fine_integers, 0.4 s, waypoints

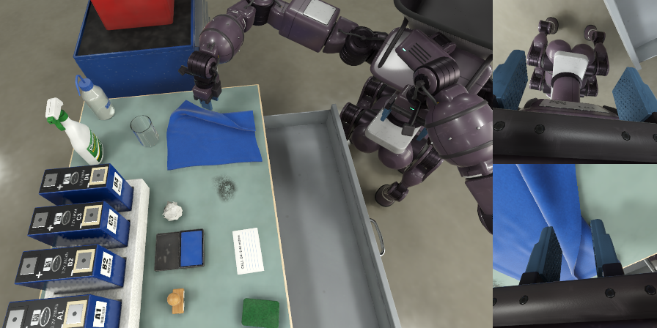R 724 -530 930, -2 -4 -100, -96 -27 3, 34. L 528 42 1069, 0 0 -100, 0 -100 0, 94. Camera 1166 64 1763, -35 -35 -87, -64 76 -5
72368,-53016,93043,24676,-18772,69,3424,52815,4216,106898,31411,2,3,9400

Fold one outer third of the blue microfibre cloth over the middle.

74213,-64236,91351,23902,-21464,1025,3424,52813,4229,106901,31416,5,2,9400
